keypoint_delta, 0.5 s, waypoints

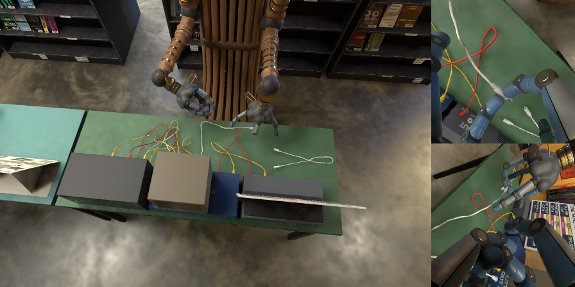R -57 1093 679, 83 40 -39, -17 -49 -86, 0, tips 0 15 156, 17 0 178, 0 -24 111, -17 1 178. L 165 1175 612, -14 96 -23, 16 26 95, 5, tips 0 13 162, 116 0 177, 0 -12 162, -116 0 177. Base. Camera 2061, -2 91 41, 100 3 0

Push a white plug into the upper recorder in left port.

R525513488500501500500501500t500504493i501501501m500498502r499500500 L481497506474487469466483484t500496497i501500500m500508494r499500500 B500500500
